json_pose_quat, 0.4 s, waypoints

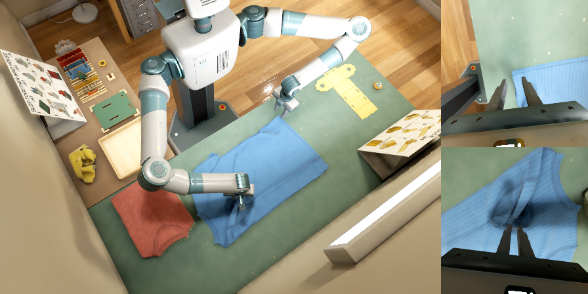R 612 -191 62, 1 0 -100, -58 -82 -1, 16. L 374 243 74, 0 0 -100, 100 8 0, 41. Base. Camera 794 -418 1452, -29 20 -94, 55 83 1
{"right": {"position": [0.612, -0.191, 0.062], "rotation": [0.003, -0.953, 0.302, -0.005], "gripper": 0.016}, "left": {"position": [0.374, 0.243, 0.074], "rotation": [0.001, -0.679, -0.734, 0.000], "gripper": 0.041}, "base": [0.000, 0.000, 0.000]}

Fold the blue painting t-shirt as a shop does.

{"right": {"position": [0.602, -0.208, 0.038], "rotation": [0.001, -0.953, 0.303, -0.003]}, "left": {"position": [0.374, 0.243, 0.075]}}
